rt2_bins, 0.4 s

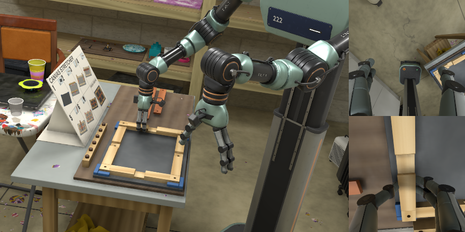R 306 -475 49, 1 3 -100, 78 63 3, 27, tips 0 -22 144, 12 22 146, -12 22 146. L 639 93 339, 0 0 -100, 0 -100 0, 126, tips 0 75 145, 12 -74 147, -12 -74 147. Base. Camera 1392 623 891, -68 -58 -45, -69 71 13

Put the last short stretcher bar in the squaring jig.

0 128 128 121 128 128 128 229 128 128 128 128 128 128 128 128 128 128 128 128 128 128 128 0 128 128 128 128 128 128 128 128 128 128 128 128
